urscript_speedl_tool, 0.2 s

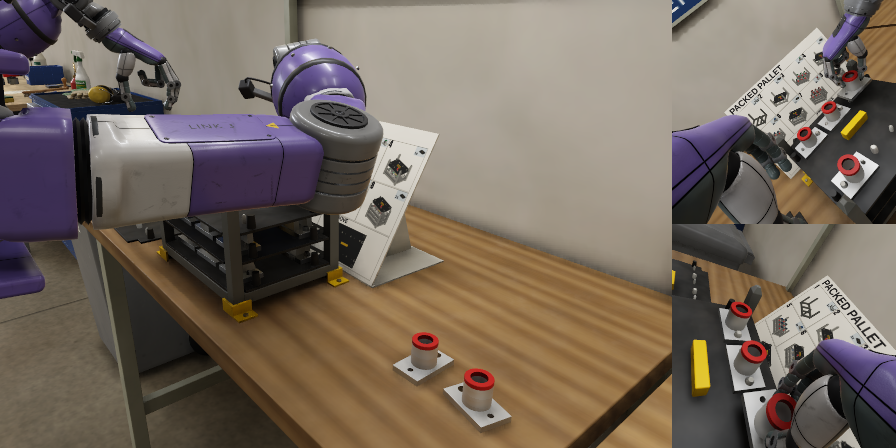R -67 253 903, -3 100 1, 6 0 100, 27, tips 15 25 124, 24 68 126, 6 66 124, -10 43 56. L -355 144 1012, 1 100 0, -93 1 -37, 50, tips 15 -14 124, 23 -79 126, 6 -79 125, -10 -41 66. Base. Camera 451, 0 36 93, 100 0 0

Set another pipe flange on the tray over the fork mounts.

speedl(in_tool([-0.004, -0.001, 0.051, -0.02, 0.05, -0.06]), a=5) # right
rq_move(225) # right
set_thumb([0.000, 0.005, -0.005]) # right
set_index([0.001, -0.006, 0.000]) # right
set_middle([0.000, -0.006, -0.001]) # right
set_ring([0.000, 0.000, 0.000]) # right
speedl(in_tool([0.000, 0.000, 0.000, 0.00, 0.00, 0.00]), a=5) # left
rq_move(123) # left
set_thumb([0.000, 0.000, 0.000]) # left
set_index([0.000, 0.000, 0.000]) # left
set_middle([0.000, 0.000, 0.000]) # left
set_ring([0.000, 0.000, 0.000]) # left
set_base([0.000, 0.000, 0.00])
